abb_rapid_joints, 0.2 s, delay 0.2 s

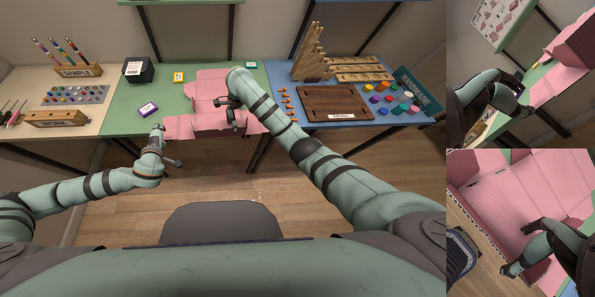R joints 52 13 -30 81 86 -138 86, 482 -60 40, -55 -10 -83, 82 15 -56, 81, tips 13 -6 102, 18 89 104, 3 89 104. L joints 28 56 -62 131 2 -98 121, 436 211 48, 54 7 -84, -83 -12 -54, 40, tips 13 -13 105, 18 -65 105, 4 -65 106. Torso joints 240. Base. Camera 123 -2 546, 45 -3 -89, -4 -100 1
T_ROB_R: MoveAbsJ [52.3,12.8,-29.6,81.0,86.0,-138.1,85.9], vmax, fine, tool0;
T_ROB_R: g_MoveTo 80.6;
T_ROB_R: Set_thumb [13.5,-6.3,102.3];
T_ROB_R: Set_index [17.8,88.6,104.4];
T_ROB_R: Set_middle [3.4,88.6,104.3];
T_ROB_L: MoveAbsJ [27.9,56.5,-61.6,131.2,1.9,-97.7,121.3], vmax, fine, tool0;
T_ROB_L: g_MoveTo 39.7;
T_ROB_L: Set_thumb [12.5,-13.0,104.9];
T_ROB_L: Set_index [17.5,-65.4,105.1];
T_ROB_L: Set_middle [3.8,-65.3,105.5];
Set_torso [240.4];
Set_base [0.0,0.0,0.0];

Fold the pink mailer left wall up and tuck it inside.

T_ROB_R: MoveAbsJ [52.3,12.3,-29.5,78.5,85.9,-137.2,84.2], vmax, fine, tool0;
T_ROB_R: Set_thumb [14.5,-6.3,102.3];
T_ROB_R: Set_index [17.4,89.5,104.2];
T_ROB_R: Set_middle [3.4,113.5,97.4];
T_ROB_L: MoveAbsJ [27.0,52.7,-68.9,114.2,-22.5,-89.8,133.5], vmax, fine, tool0;
T_ROB_L: g_MoveTo 39.9;
T_ROB_L: Set_thumb [12.4,-13.1,104.9];
T_ROB_L: Set_middle [3.0,-66.2,105.4];
Set_base [0.0,-0.2,0.0];
